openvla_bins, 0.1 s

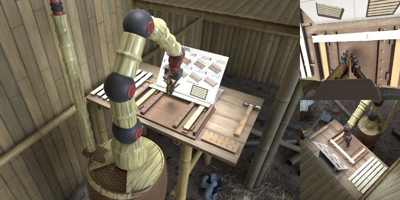R 121 -51 1421, -6 69 72, 83 44 -35, 2. Base. Camera 1713, -2 -80 -61

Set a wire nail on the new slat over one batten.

118 118 141 127 128 128 1 128 128 128
